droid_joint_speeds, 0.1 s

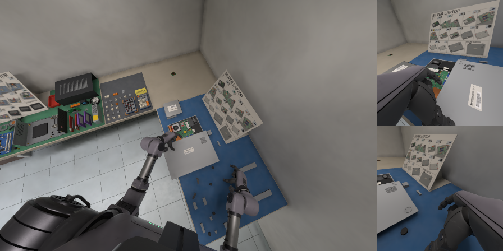R joints -33 0 112 14 -39 21, 300 -218 867, 11 44 -89, 94 -33 -5, 57, tips 15 -3 125, 25 95 126, 5 44 74, -11 40 66, -27 38 60. L joints -15 -2 104 28 -57 -5, 377 160 866, -8 -44 -89, -99 9 4, 57, tips 15 2 124, 25 -95 126, 5 -44 74, -11 -40 66, -27 -38 59. Torso joints 623. Base. Head 19 69. Camera 213 18 1710, 34 12 -93, 32 -95 0

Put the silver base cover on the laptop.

[0.02, -0.03, -0.01, -0.01, -0.01, -0.02, 0.41, 0.000, 0.000, 0.000, 0.000, 0.000, 0.000, 0.000, 0.000, 0.000, 0.000, 0.000, 0.000, 0.000, 0.000, 0.000, 0.01, 0.03, 0.00, 0.01, 0.00, 0.01, 0.41, 0.000, 0.000, 0.000, 0.000, 0.000, 0.000, 0.000, 0.000, 0.000, 0.000, 0.000, 0.000, 0.000, 0.000, 0.000, 0.000, 0.001, 0.190, -0.51, 0.00, 0.00]
